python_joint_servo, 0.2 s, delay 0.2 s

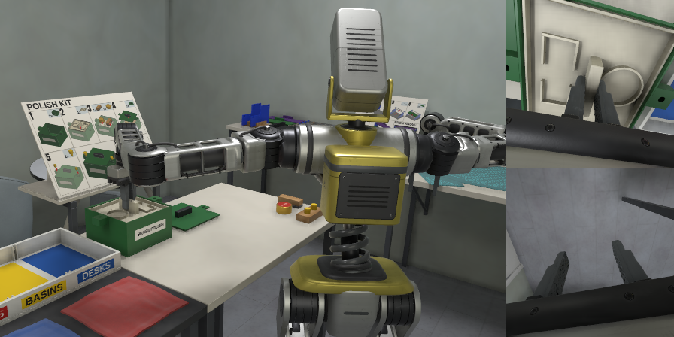R joints 119 84 -110 141 -81 94 -98, 271 -287 163, 0 0 -100, 42 91 0, 60. L joints 101 117 -97 99 -94 93 -144, 204 604 112, 0 0 -100, -81 59 0, 13. Torso joints 427. Base. Camera -1132 303 610, 96 -4 -27, -3 -100 4
right.servo_j([2.085, 1.468, -1.915, 2.458, -1.408, 1.633, -1.717])
right.gripper.move(0.060)
left.servo_j([1.763, 2.039, -1.700, 1.724, -1.647, 1.625, -2.508])
left.gripper.move(0.013)
torso.move(0.427)
base.move(0.000, 0.000, 0.000)

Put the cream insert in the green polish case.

left.servo_j([1.755, 2.040, -1.731, 1.722, -1.649, 1.587, -2.508])
left.gripper.move(0.000)
